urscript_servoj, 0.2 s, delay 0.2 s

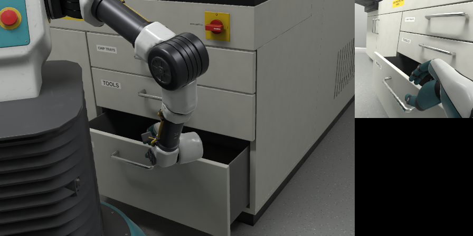R joints -43 33 104 20 43 28, 211 -317 384, 52 43 -73, 85 -18 50, 29, tips 15 25 125, 24 69 125, 6 69 125, -10 41 66, -21 39 59. Torso joints 19. Camera -1017 -198 1030, 90 -15 -41, -19 -98 -6
servoj([-0.7556, 0.5673, 1.8202, 0.3443, 0.7457, 0.4858])
rq_move(178)
set_thumb([0.015, 0.025, 0.125])
set_index([0.024, 0.069, 0.125])
set_middle([0.006, 0.069, 0.125])
set_ring([-0.010, 0.041, 0.066])
set_little([-0.021, 0.039, 0.059])
set_torso([0.019])

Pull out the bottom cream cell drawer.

servoj([-0.7768, 0.9619, 1.7069, 0.3437, 0.8721, 0.6737])
set_middle([0.007, 0.070, 0.125])
set_ring([-0.010, 0.041, 0.065])
set_little([-0.022, 0.040, 0.059])
